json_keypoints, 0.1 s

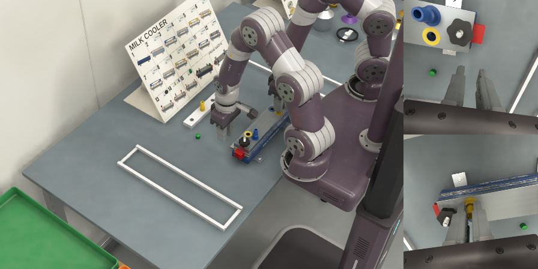R 286 -74 96, 0 0 -100, 0 100 0, 12. L 359 137 93, 0 0 -100, 1 100 0, 22. Base. Camera -336 1187 1445, 41 -55 -73, -80 -60 0
{"right": {"points": [286.1, -74.2, 215.8, 286.1, -89.9, 95.8, 286.2, -58.3, 95.8]}, "left": {"points": [359.2, 136.4, 212.9, 359.3, 157.6, 93.0, 358.9, 115.9, 92.8]}, "base": [0.0, 0.0, 0.000]}

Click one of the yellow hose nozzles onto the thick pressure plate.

{"right": {"points": [286.2, -74.3, 214.2, 285.9, -97.5, 94.2, 286.0, -50.8, 94.2]}, "left": {"points": [384.1, 120.7, 211.5, 384.2, 142.0, 91.6, 383.7, 100.3, 91.4]}}
